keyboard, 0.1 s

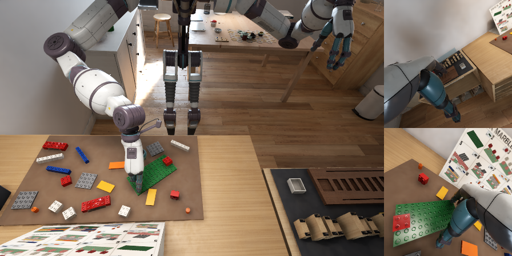R -167 704 374, 0 99 11, 2 11 -99, 80, tips 21 -10 153, 22 127 154, 9 54 93. L 552 337 722, 0 100 0, -6 0 100, 119, tips 21 13 152, 30 -130 154, 6 -130 154. Base. Camera 748, 4 74 67, 100 -6 0

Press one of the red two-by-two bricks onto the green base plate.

R> a1 w2 x1
